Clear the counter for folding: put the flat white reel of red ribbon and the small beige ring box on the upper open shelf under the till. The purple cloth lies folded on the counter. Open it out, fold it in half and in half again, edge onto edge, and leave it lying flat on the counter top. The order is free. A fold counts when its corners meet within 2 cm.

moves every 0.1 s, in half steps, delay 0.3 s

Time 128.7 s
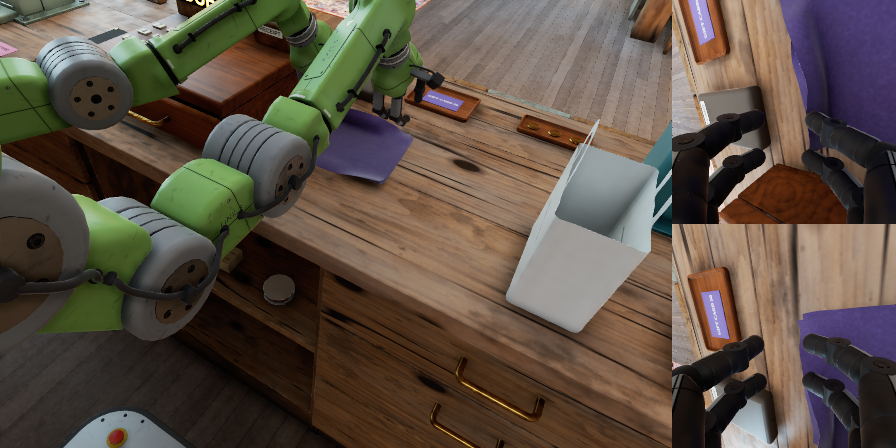C545 R542602440532584543451554432036t518474647i518526646m482526647r482474646e484572348 L509601458542580543444560443036t519527646i518474646m482474646r482526647e423570385

hold
R498498498
hold
Rt500497500i500503500m500503500r500498500 L496496496502500498500
L486482481504500496500
Rr500498500 L473466462505502494500t500501500i500499500m500499500r500501500
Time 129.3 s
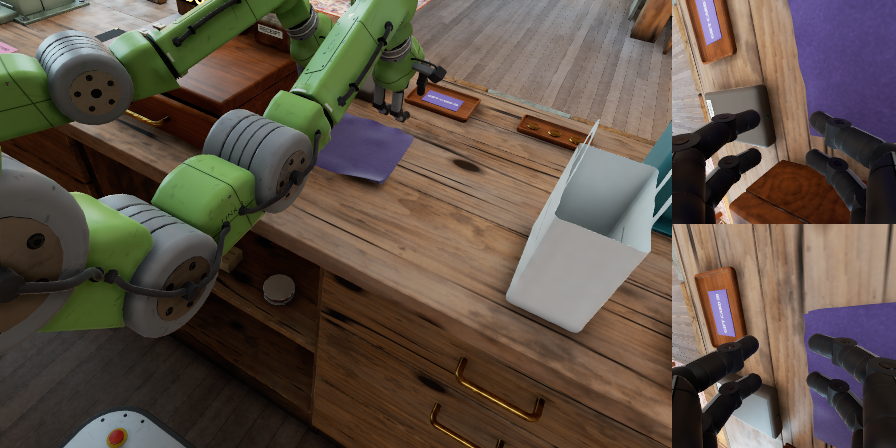C545 R542601440532584544451555432040t518472647i518528646m482527647r482472646e484572348 L509600458542580543444560443039t519528646i518473646m482473646r482527647e423570385

Rt500497500i500503500m500504500r500496500 L461452446507504493500
Rm500503500 L453444436509504491500t500501500i500498500m500498500r500502500
Rt500495500i500505500m500505500r500495500 L450440429509502491500r500501500
R492498495t500498500i500503500m500503500r500497500 L448440427509502491500t500501500r500501500
R471500483498496502500t500495500i500506500m500506500r500494500 L444446425507504493500r500501500
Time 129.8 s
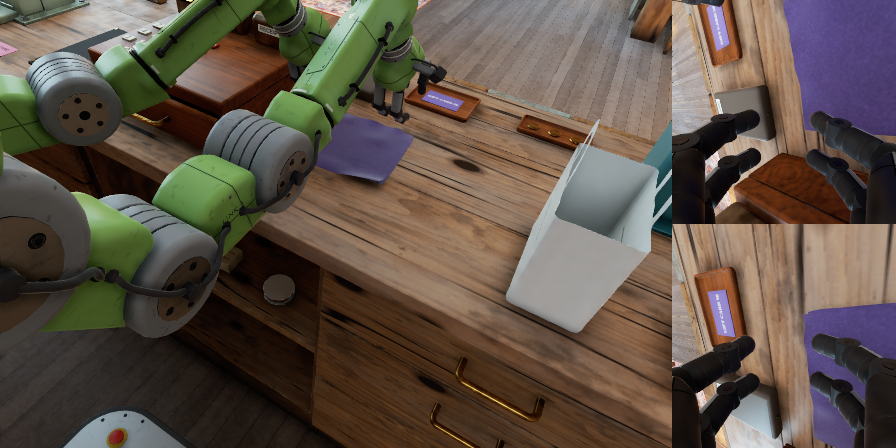C545 R542601440532584544451555432047t518468647i518531646m482531647r482469646e484572348 L503592449547576546446566447041t519529646i518472646m482472646r482528647e416579377

R446500471494490503500t500498500i500503500m500503500r500497500 L438458426507504495500t500502500i500498500m500499500r500502500
R437500466492488503500t500493500i500507500m500507500r500493500 L430472426504504496500
R438502470492490503500t500498500i500502500m500502500r500498500 L424486425500504500500m500498500r500502500
R451504482493494505500t500493500i500507500m500507500r500493500 L422500425498504502500t500501500
R464508493493496505500t500498500i500503500m500503500r500497500 L420508427498504504500t500501500i500499500m500498500
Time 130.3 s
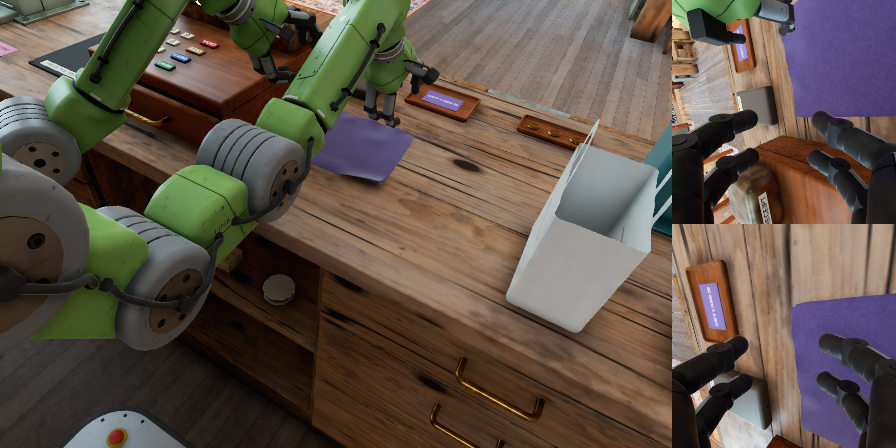C545 R535601435529585543453552429058t518463647i518537646m482537647r482463646e480576345 L488579429554567550450574454044t519530646i518470646m482470646r482530647e404588365

R472510498494498503500t500493500i500508500m500507500r500493500 L418510429496504504500t500501500r500501500
R474508496494500503500t500498500i500503500m500502500r500498500 L418512429496504504500t500502500i500498500m500498500r500502500
R472506496494500503500t500493500i500507500m500507500r500493500 L420518431498506504500
R472504496494500503500t500498500i500502500m500503500r500497500 L421528437i500498500
R474506496494500503500t500493500i500507500m500508500r500492500 L424544447498504502500
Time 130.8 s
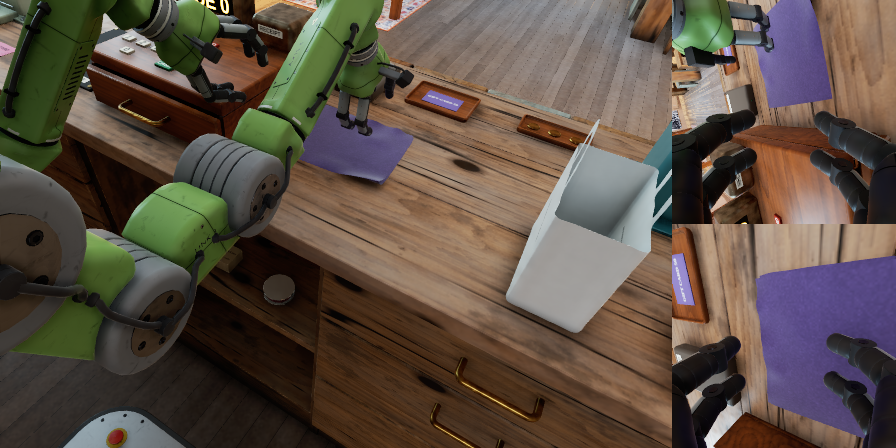C545 R524603432524589539454546424074t518455647i518545646m482545647r482455647e476577344 L467579409556568548448573455047t519532646i518469646m482468646r482532647e386595352

R474508498496500504500t500498500i500502500m500502500r500498500 L430560456500504500500t500501500m500499500r500501500
R478510498496500504500t500494500i500506500m500506500r500494500 L435570464500504498500
R482512496496500502500 L438574470502504498500
R488516497496500502500i500504500 L448564475502502498500
R494520497 L460550478
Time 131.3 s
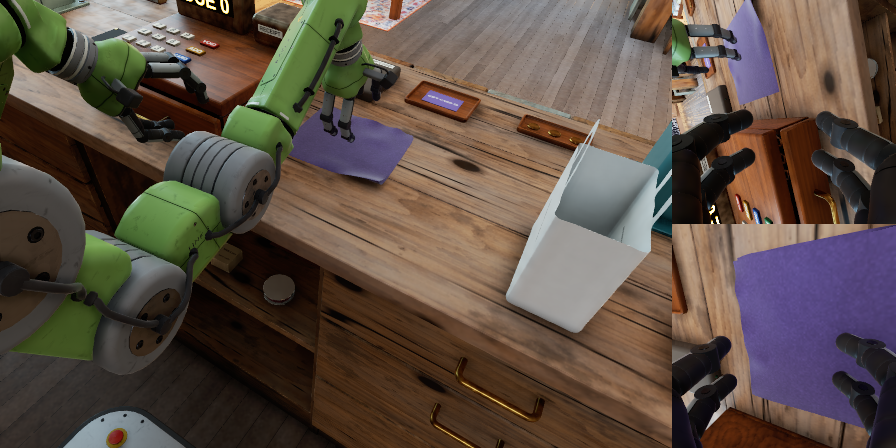C545 R517605431521591535453541422086t518449647i518551647m482551647r482449647e474577344 L447591395558568545447573458051t519534646i518467646m482467646r482533647e362605338

R498522498 L477528488500500500500
R500522498
R500520498500500502500
R498516498 L500500498
R498508498
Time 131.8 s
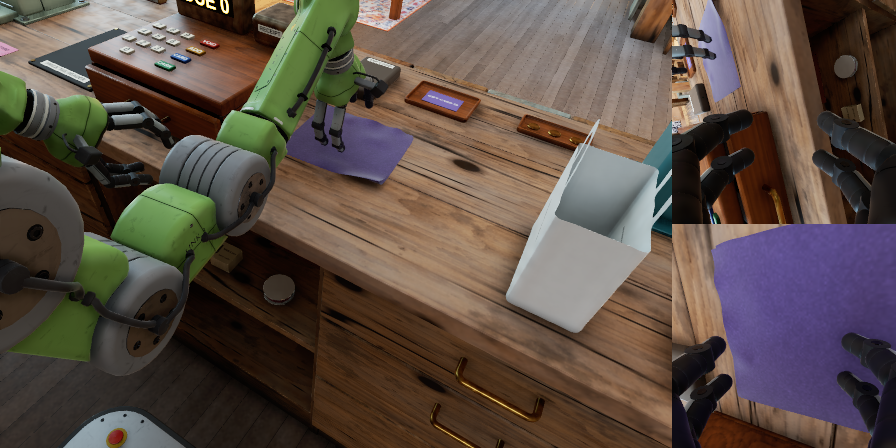C545 R515610431520592532452538421094t518445647i518555647m482555647r482445647e473579344 L436603390560566545447575460051t519534646i518467646m482466646r482534647e347608329

hold
hold
hold
hold
hold
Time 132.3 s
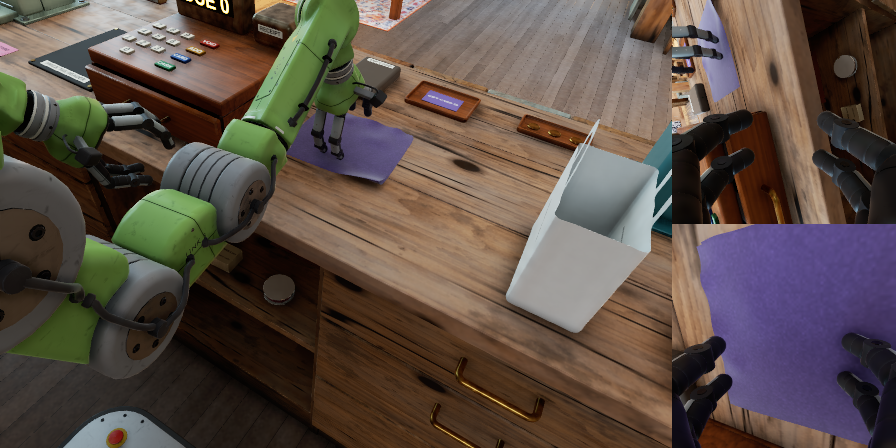C545 R515613431519593532452538421094t518445647i518555647m482555647r482445647e473580344 L436604390559567545447575460051t519534646i518467646m482466646r482534647e347608329

L500500498
R502498498
L500500498
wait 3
R498500498
R498504498
R498510498
R500512498
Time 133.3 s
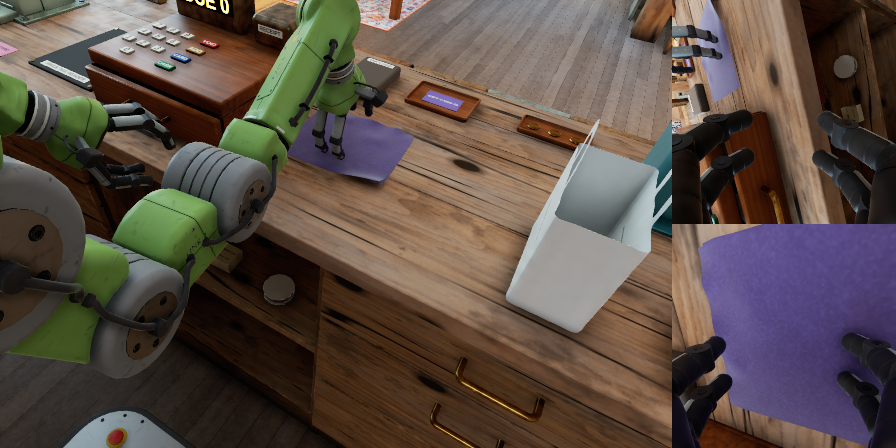C545 R515613431519593532452538421094t518445647i518555647m482555647r482445647e473580344 L436604390559567545447575460051t519534646i518467646m482466646r482534647e347608329

R500516498
R500518500
R500520500m500502500
R498520498498500500500i500502500
R497522494496500500500m500503500
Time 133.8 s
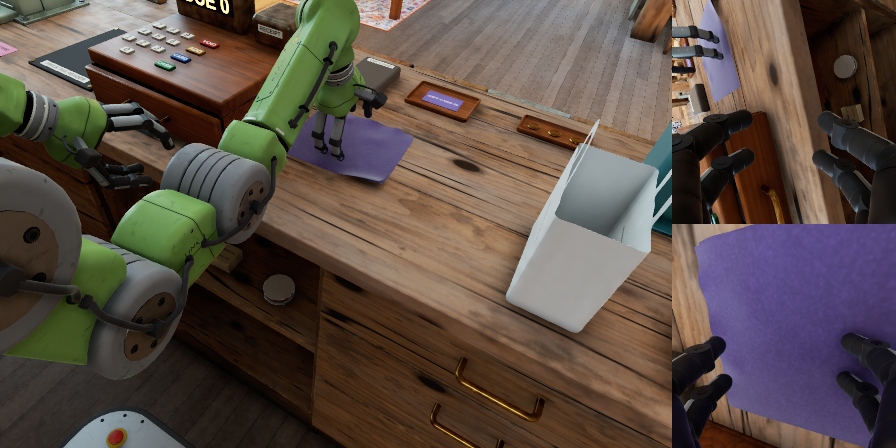C545 R515614431519593532452537421094t518445647i518554646m482554647r482445647e474580344 L436604390559567545447575460051t519534646i518467646m482466646r482534647e347608329

R491522487496500502500
R488522479494500503500i500505500m500506500
R483524470489500507500i500507500m500509500
R479524464487500507500i500509500m500511499
R477524460485500509500i500510500m500512499
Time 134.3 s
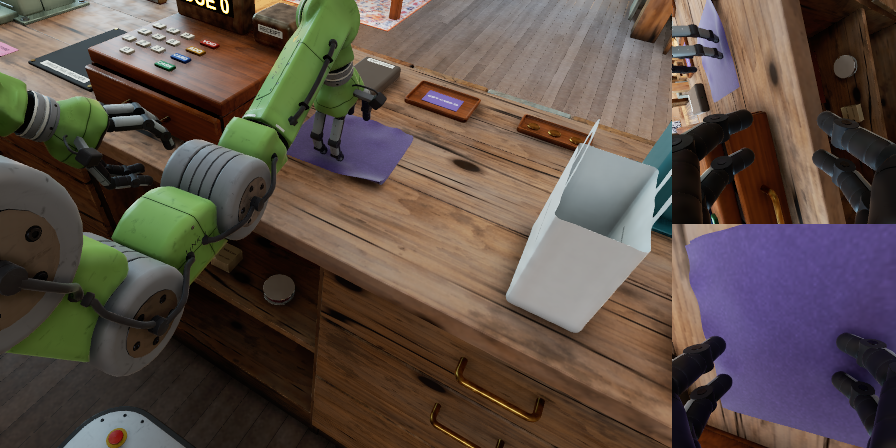C545 R513615429517595528452533419089t518445647i518550647m482549647r482445647e473580344 L436604390559567545447575460051t519534646i518467646m482466646r482534647e347608329

R476524456483500509500i500511500m500513499
R476524456483500509500i500512499m500512499
R474526456483500511500i500512499m500511499
R476524458485500511500
R477522460485500509500
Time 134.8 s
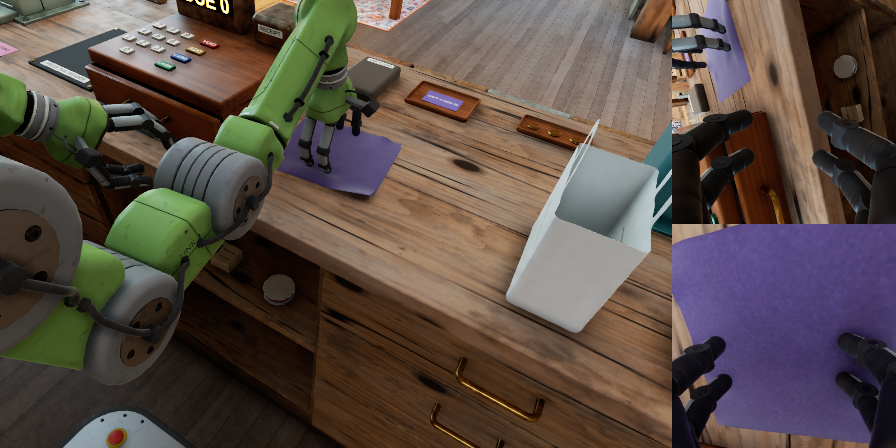C545 R507617419509599514450517415093t518445647i518554647m482556646r482445647e472577342 L436604390559567545447575460051t519534646i518467646m482466646r482534647e347608329

R481520464487500507500m500503500
R485518471492500505500i500503500m500500501
R488514479496500504500i500501500m500497501
R491514485498500502500i500499501m500496501
R495516490t500503500i500494501m500494501r500507501
